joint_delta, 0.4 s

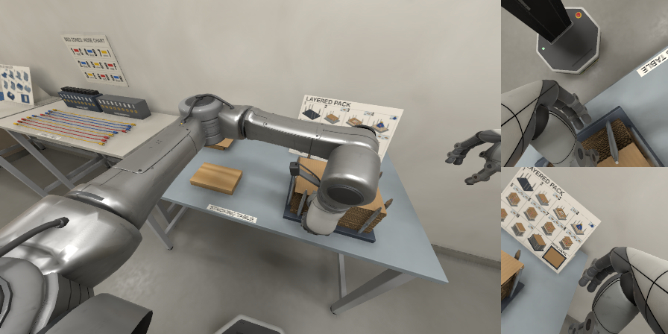R joints 57 102 -50 128 70 -59 59, 581 -433 264, 8 1 -100, 99 -8 8, 56, tips 13 15 134, 26 87 135, 7 87 135, -11 43 71. L joints 91 21 -71 109 -102 94 101, 453 -79 151, 78 -5 -63, 63 -4 78, 39, tips 14 -23 134, 25 -78 135, 7 -78 135, -11 -43 71. Torso joints 698. Base. Head 14 41. Camera 137 18 554, 73 19 -66, 25 -97 0

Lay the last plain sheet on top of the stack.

R499501500500500501499501t500500500i500500500m500499500r500500500 L433645484607474473456499t500500500i500500500m500501500r500500500 B500500500 E499500
